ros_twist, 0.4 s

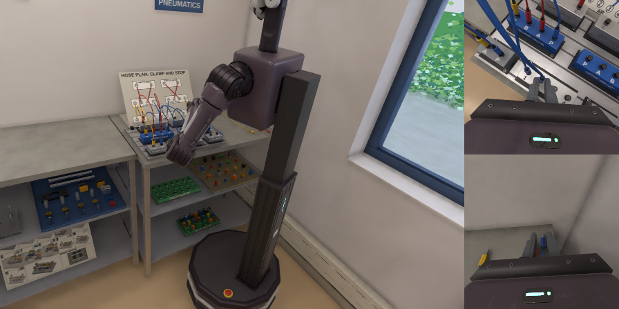R 608 -692 891, 77 -27 -57, -34 -94 0, 20. L 390 34 925, 56 9 -82, 15 -99 0, 11. Base. Camera -458 1032 1612, 43 -75 -51, -82 -56 14

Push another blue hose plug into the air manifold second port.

right_twist: {linear: {x: 0.000, y: 0.000, z: 0.000}, angular: {x: 0.00, y: 0.00, z: 0.00}}
right_gripper: {position: 0.020}
left_twist: {linear: {x: 0.001, y: 0.001, z: -0.013}, angular: {x: 0.00, y: 0.00, z: 0.00}}
left_gripper: {position: 0.000}
cmd_vel: {linear: {x: 0.000, y: 0.000}, angular: {z: 0.000}}
